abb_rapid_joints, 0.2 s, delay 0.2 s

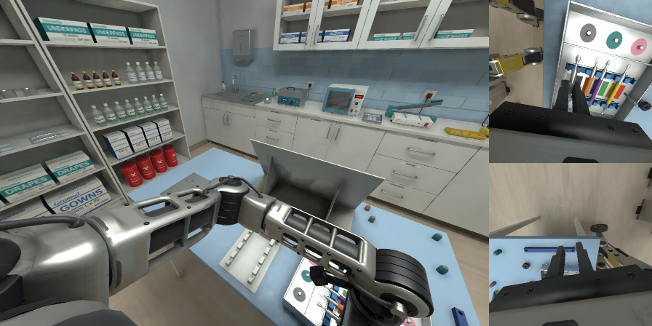R joints 103 98 -109 122 -95 86 109, 300 -421 150, 0 0 -100, -100 -9 0, 22. L joints 67 -3 -92 94 -113 91 -4, 303 -101 65, 0 0 -100, 98 -21 0, 9. Torso joints 480. Base. Camera 119 40 532, 74 38 -55, 46 -89 0
T_ROB_R: MoveAbsJ [103.2,97.8,-109.3,121.6,-94.9,85.6,109.0], vmax, fine, tool0;
T_ROB_R: g_MoveTo 22.3;
T_ROB_L: MoveAbsJ [66.9,-3.0,-92.1,94.2,-113.1,91.1,-4.4], vmax, fine, tool0;
T_ROB_L: g_MoveTo 8.6;
Set_torso [479.7];
Set_base [0.0,0.0,0.0];

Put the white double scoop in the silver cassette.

T_ROB_L: MoveAbsJ [66.2,-2.8,-92.9,93.6,-113.9,90.0,-4.8], vmax, fine, tool0;
T_ROB_L: g_MoveTo 5.7;
